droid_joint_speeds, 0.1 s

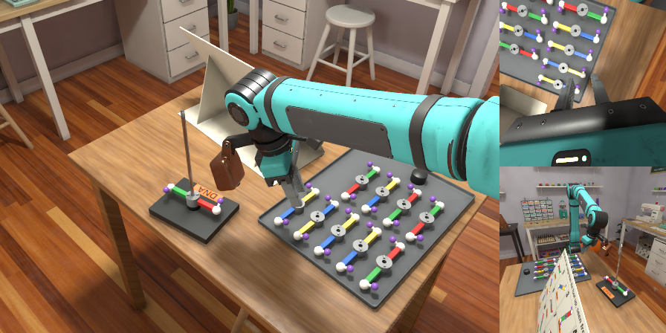R joints -12 2 106 -12 91 -33, 591 61 903, -27 -27 -92, -72 69 0, 31. Camera 107 462 1524, 64 -39 -66, -52 -86 0

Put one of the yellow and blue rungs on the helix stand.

[-0.06, -0.08, 0.14, -0.26, -0.24, -0.57, 0.72]
